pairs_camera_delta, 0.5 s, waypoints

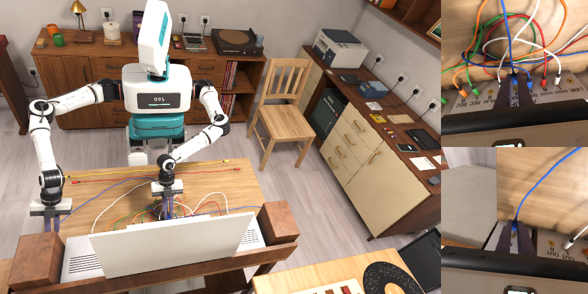R -658 355 1056, -18 93 33, 92 5 38, 14. L -232 304 1197, -4 93 38, 96 -7 27, 13. Base. Camera 1151, 16 -68 -71

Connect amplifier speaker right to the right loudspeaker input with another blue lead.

R: position x=+2 y=+9 z=-8 rotation rx=-0.1 ry=-0.1 rz=+0.0 grip=-13 | L: position x=+2 y=+9 z=-9 rotation rx=-0.2 ry=+0.0 rz=+0.0 grip=-13 | base forward=+0 left=+0 turn_left=+0.0
